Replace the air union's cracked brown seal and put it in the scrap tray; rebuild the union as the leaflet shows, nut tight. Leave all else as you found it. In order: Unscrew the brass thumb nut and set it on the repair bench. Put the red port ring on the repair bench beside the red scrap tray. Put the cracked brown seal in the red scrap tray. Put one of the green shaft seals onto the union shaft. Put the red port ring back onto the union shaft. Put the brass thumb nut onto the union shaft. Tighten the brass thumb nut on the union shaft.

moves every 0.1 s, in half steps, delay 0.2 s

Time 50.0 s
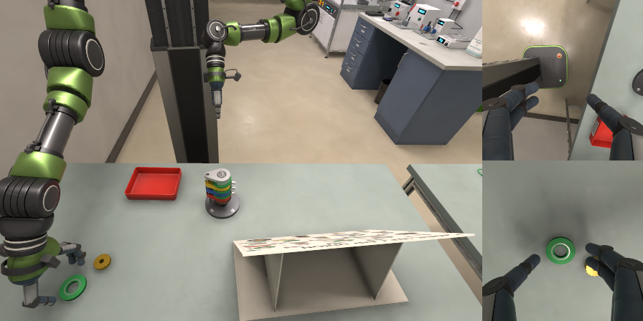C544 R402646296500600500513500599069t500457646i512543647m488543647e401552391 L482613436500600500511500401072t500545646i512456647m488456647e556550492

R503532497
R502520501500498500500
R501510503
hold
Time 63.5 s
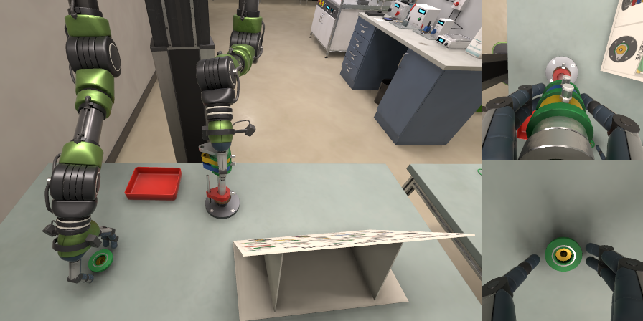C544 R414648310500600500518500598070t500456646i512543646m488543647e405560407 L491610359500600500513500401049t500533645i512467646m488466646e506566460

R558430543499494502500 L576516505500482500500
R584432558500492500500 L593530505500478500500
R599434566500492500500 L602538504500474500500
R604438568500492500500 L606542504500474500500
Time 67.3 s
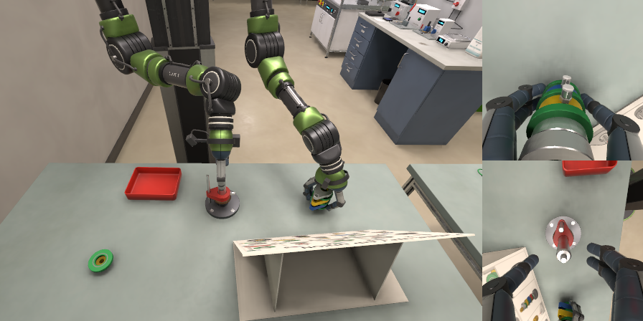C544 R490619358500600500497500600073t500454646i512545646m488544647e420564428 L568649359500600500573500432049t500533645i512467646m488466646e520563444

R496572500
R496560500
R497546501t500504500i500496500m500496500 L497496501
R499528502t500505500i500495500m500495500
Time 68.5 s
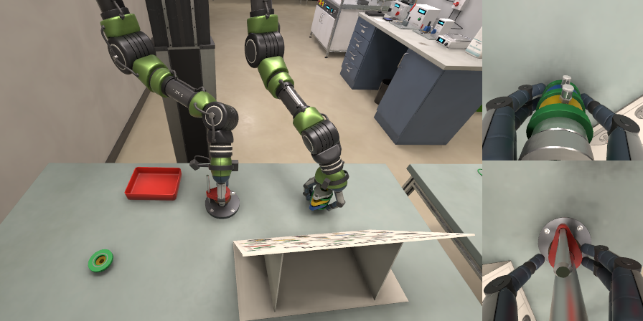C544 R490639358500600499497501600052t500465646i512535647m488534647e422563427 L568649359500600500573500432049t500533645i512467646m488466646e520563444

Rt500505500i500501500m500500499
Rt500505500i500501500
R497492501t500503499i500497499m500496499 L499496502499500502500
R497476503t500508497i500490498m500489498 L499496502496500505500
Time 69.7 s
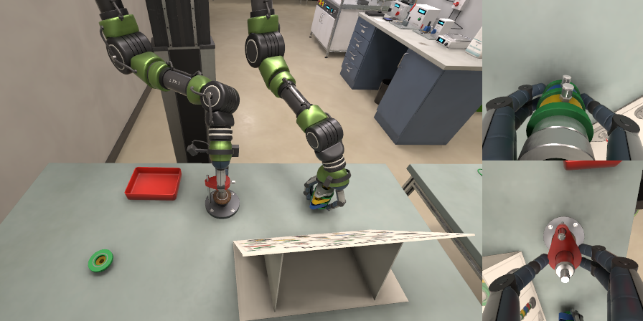C544 R490624358500600499497501600042t500472645i512532646m488531646e420564428 L568649359494600495573501432049t500533645i512467646m488466646e520563445

R494430509
R486438518
R474458537
R457484558
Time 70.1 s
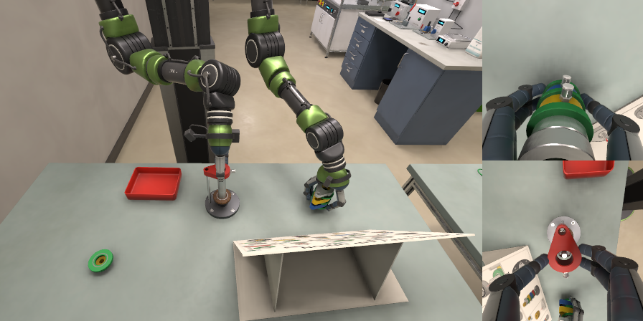C544 R490611358500600499497501600042t500472645i512532646m488531646e419564429 L568649359494600495573501432049t500533645i512467646m488466646e520563445

R443516572
R433544576
R430570562
R431594537
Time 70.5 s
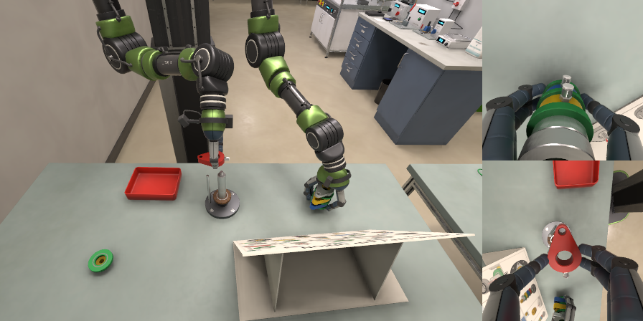C544 R483609367500600499497501600042t500472645i512532646m488531646e410566436 L568649359494600495573501432049t500533645i512467646m488466646e520563445

R438608516
R445614504
R456608497 Lt500485497
R470596499
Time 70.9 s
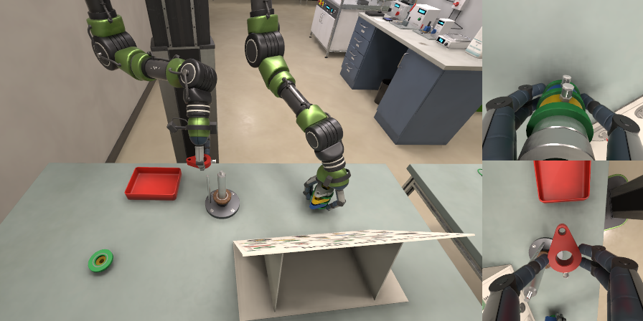C544 R474622373500600499497501600042t500472645i512532646m488531646e402567441 L568649359494600495573501432049t500533645i512467646m488466646e520563445

R481580499
R491564501
R497544501
R497524501
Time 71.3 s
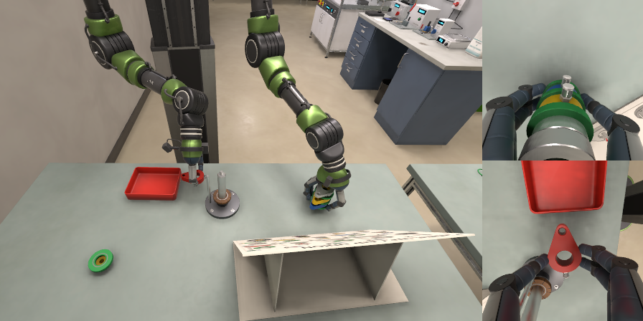C544 R468641373500600500497500600042t500472645i512532646m488531646e400567443 L568649359494600495573501432049t500533645i512467646m488466646e520563445

hold
hold
hold
R498508506
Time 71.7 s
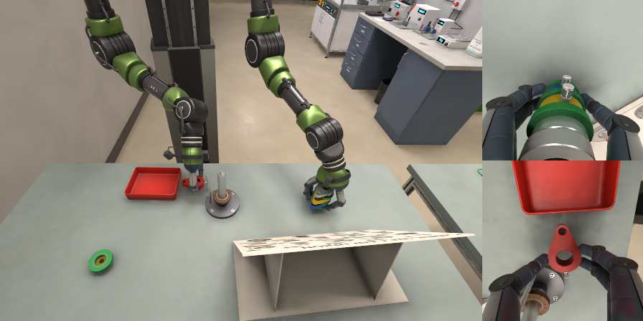C544 R468645373500600500497500600042t500472645i512532646m488531646e401567442 L568649359494600495573501432049t500533645i512467646m488466646e520563445

R497516507
R497524507
R498524506
R499522504
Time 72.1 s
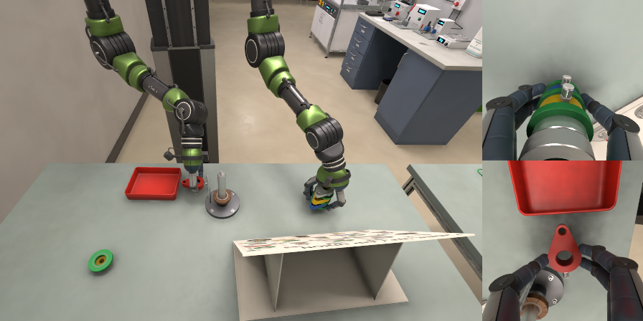C544 R467647373500600500497500600042t500472645i512532646m488531646e401567442 L568649359494600495573501432049t500533645i512467646m488466646e520563445

R497518503t500511497i500490498m500489498
Rt500504499i500496499m500496499
Rt500499500i500501500m500501500
Rt500498500i500502500m500502500
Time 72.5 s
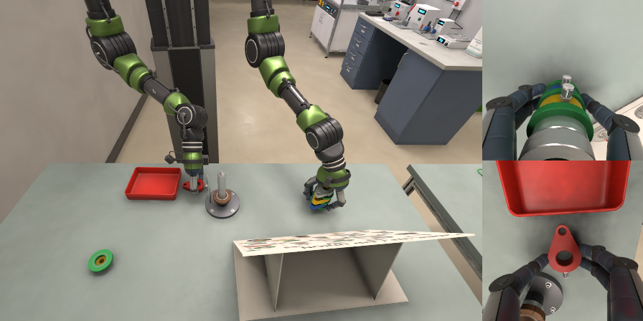C544 R467651374500600500497500600043t500471645i512532646m488531646e401567442 L568649359494600495573501432049t500533645i512467646m488466646e520563445

R499500502t500497500i500503500m500503500
Rt500496500i500504500m500504500
Rt500487500i500512500m500512500
Rt500486500i500510500
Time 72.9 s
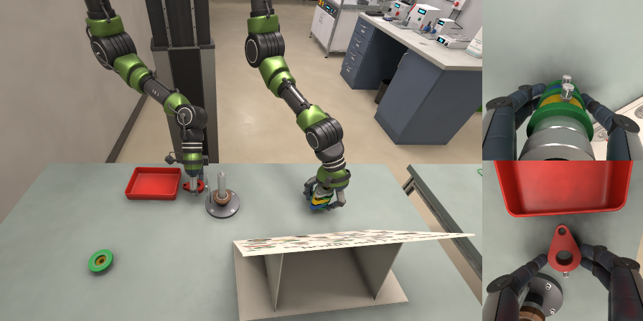C544 R467651374500600499497501600048t500468645i512534646m488534646e401567442 L568649359494600495573501432049t500533645i512467646m488466646e520563445

hold
Rt500495500
R497492501
R498470499499500502500
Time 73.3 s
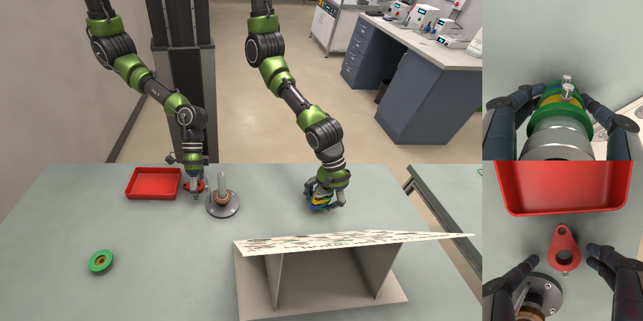C544 R467651374500600499497501600073t500455645i512544646m488545646e402567442 L568649359494600495573501432049t500533645i512467646m488466646e520563445

R500442494500500504500
R511410478499500508500
R519392464499500513500t500501500m500499500
R528380451500500517500
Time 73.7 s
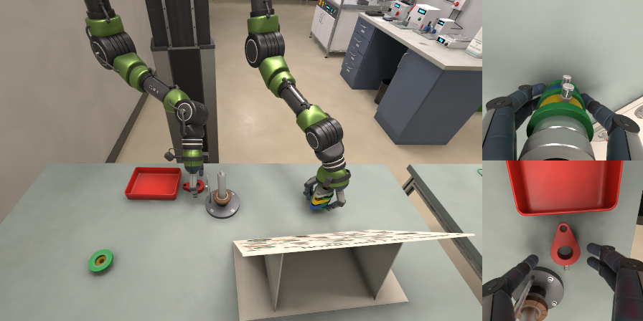C544 R468643372498600499497501600074t500454645i512544646m488545646e401567442 L568649359494600495573501432049t500533645i512467646m488466646e520563445

R535378445500500522500i500499500
R545378447500500526500
R555382453500500528500m500499500
R568386469499500530500
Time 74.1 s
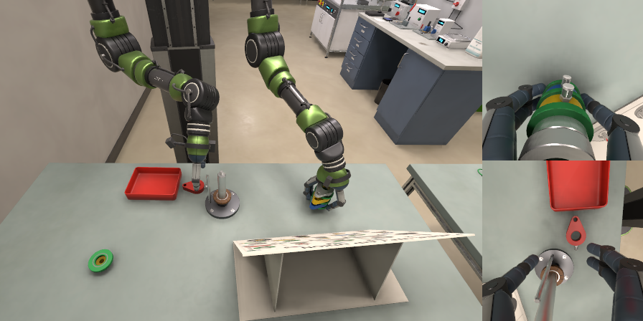C544 R473624364487599499497501600072t500455645i512544646m488544646e411566435 L568649359494600495573501432049t500533645i512467646m488466646e520563445

R577398481498500527500t500501500
R574430493499500523500
R559470498499500519500
R539510500499500513500
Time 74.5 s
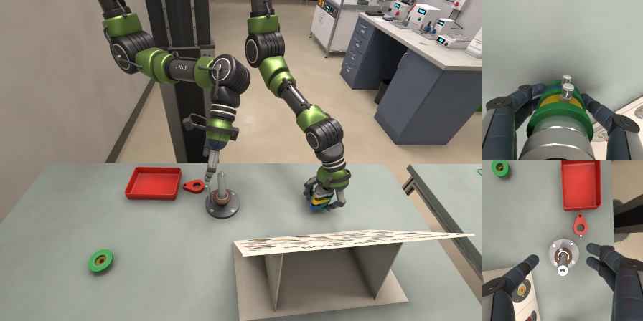C544 R485607359472596499496500600071t500455645i512544646m488544646e427561425 L568649359494600495573501432049t500533645i512467646m488466646e520563445

R519532501
R506528502
R499516502500500500500
hold
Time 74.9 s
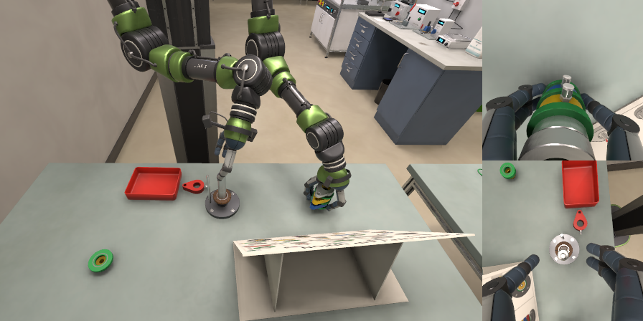C544 R490610359466594498496500600071t500455645i512544646m488544646e434558422 L568649359494600495573501432049t500533645i512467646m488466646e520563445

hold
hold
R497520501
R498542499
R498570499
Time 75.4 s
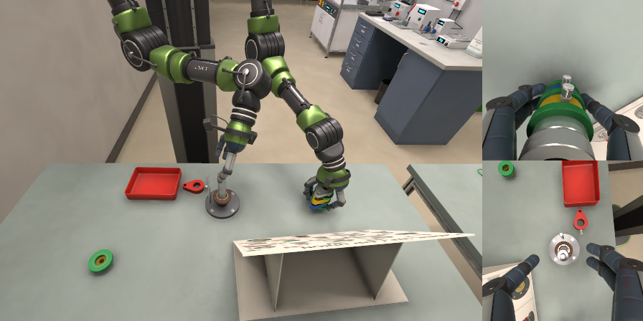C544 R490611359466594499496500600071t500455645i512544646m488544646e434558422 L568649359494600495573501432049t500533645i512467646m488466646e520563445

R498586499
R499596502
R499598504
R499594504
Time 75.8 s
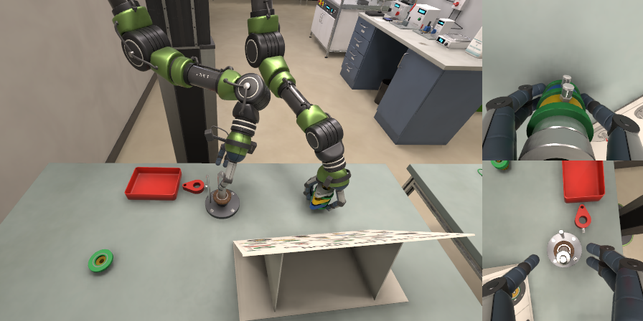C544 R490622358466594499497500600071t500456645i512544646m488544646e436557421 L568649359494600495573501432049t500533645i512467646m488466646e520563445

R497586501
R497572501
R497554501t500505500i500495500m500496500
R497532501499502497500m500495500
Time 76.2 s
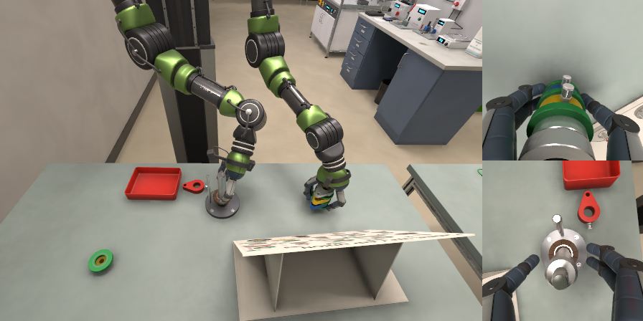C544 R490638358466594499497500600071t500456645i512544646m488544646e440554419 L568649359494600495573501432049t500533645i512467646m488466646e520563445

Rt500505500i500495500m500495500
Rt500505500i500495500m500495500
R497498501500500500500t500505500i500495500m500495500
Rt500505500i500495500m500495500
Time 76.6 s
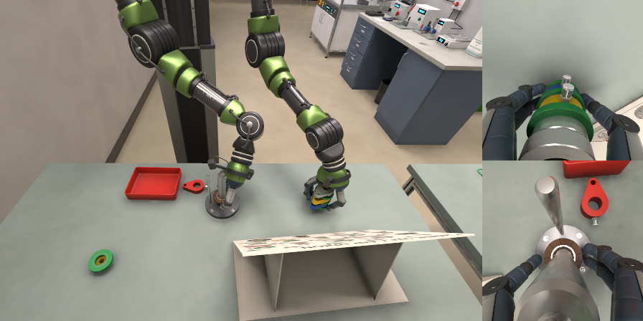C544 R491644358466594499497500600061t500461645i512539646m488539646e442553417 L568649359494600495573501432049t500533645i512467646m488466646e520563445

Rt500505500i500495500m500495500
Rt500501500i500499500m500495500
Rt500502500i500499500m500499500
Rt500507499i500494499m500495499
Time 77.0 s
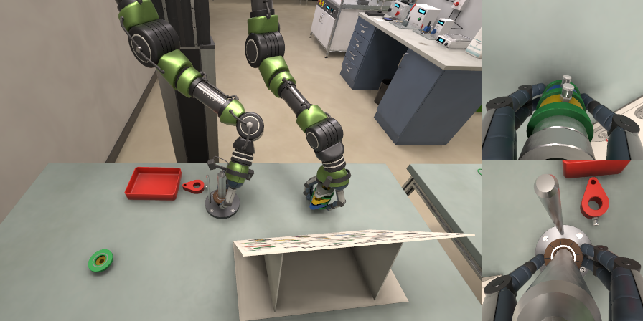C544 R491644358466594499497500600053t500465645i512535646m488534647e442553417 L568649359494600495573501432049t500533645i512467646m488466646e520563445

Rt500513497i500490498m500491498
R497488501t500515497i500488498m500489498
R497470503m500488498
R497452503i500488498
R496438505
R497430503
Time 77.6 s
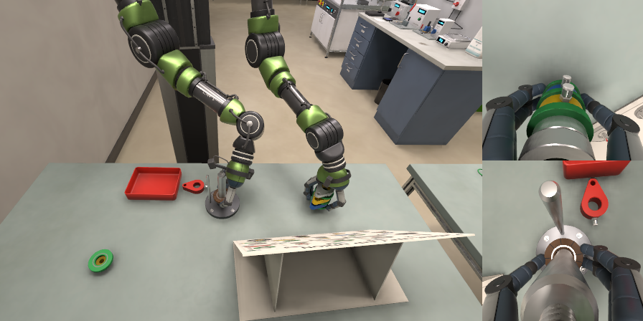C544 R491641358466594499497500600050t500467645i512534646m488533646e440554419 L568649359494600495573501432049t500533645i512467646m488466646e520563445

R497426503
R497424501
R497424503
R497424503
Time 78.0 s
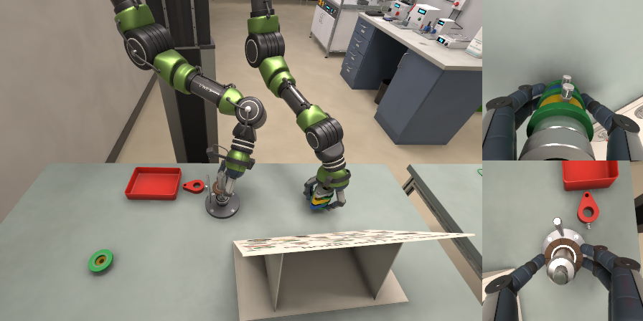C544 R491630358467594499497500600050t500467645i512534646m488533646e436557421 L568649359494600495573501432049t500533645i512467646m488466646e520563445

R497424503
R494424504
R492424503500502500500
R483434506499510497500
